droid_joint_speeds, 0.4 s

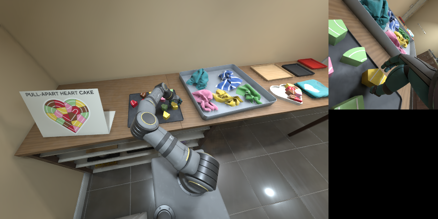R joints -54 69 -70 88 30 56 73, 537 -27 47, 0 0 -100, 12 -99 0, 53, tips 13 7 105, 17 73 106, 3 72 105. Torso joints 562. Base. Head -10 52. Camera 14 146 677, 61 -11 -79, -17 -98 0

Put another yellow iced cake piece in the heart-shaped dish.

[0.01, 0.02, 0.02, 0.00, 0.01, -0.02, 0.01, 0.34, 0.000, 0.000, 0.000, 0.000, 0.000, 0.000, 0.000, 0.000, 0.000, 0.000, 0.000, 0.000, 0.000, 0.00, 0.00]
